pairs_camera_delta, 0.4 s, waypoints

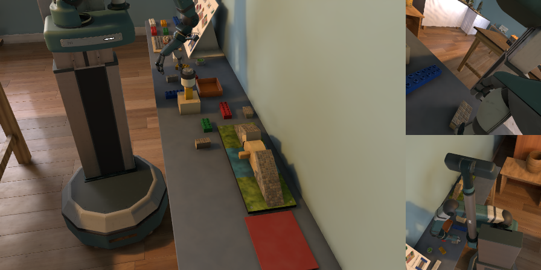R -145 -296 1514, 5 86 51, -93 22 -29, 67, tips 16 6 124, 21 87 126, 4 88 125. Base. Camera 1565, 1 -78 -62

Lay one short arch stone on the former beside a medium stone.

position x=+1 y=+27 z=+22 rotation rx=+0.5 ry=-0.5 rz=-0.2 grip=+1 thumb thumb_x=+0 thumb_y=+0 thumb_z=+0 index index_x=+0 index_y=+0 index_z=+0 middle middle_x=+0 middle_y=+0 middle_z=+1 | base forward=+0 left=+0 turn_left=+0.0
